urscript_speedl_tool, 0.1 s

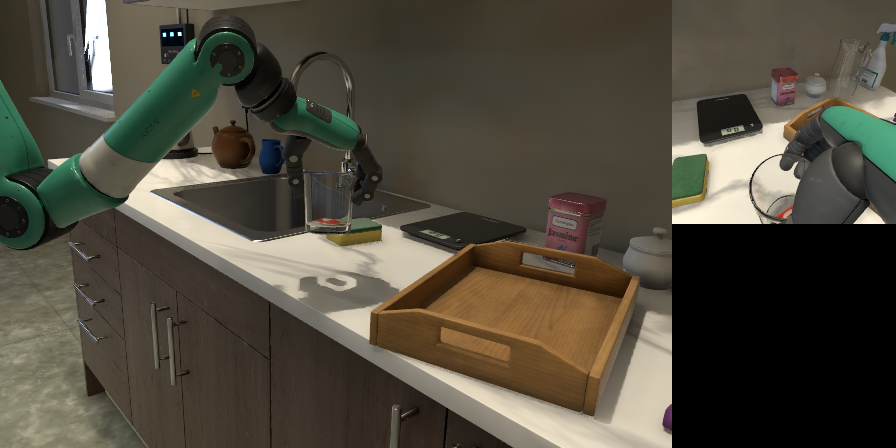R -6 186 858, 2 89 45, 100 -1 -1, 67, tips 22 14 153, 29 101 155, 5 102 155. Camera 505, 1 27 96, 100 -2 0

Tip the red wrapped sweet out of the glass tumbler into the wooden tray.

speedl(in_tool([-0.141, 0.188, -0.052, 0.06, -0.67, -0.04]), a=5)
rq_move(143)
set_thumb([0.000, 0.000, 0.000])
set_index([0.000, 0.000, 0.000])
set_middle([0.000, 0.000, 0.000])
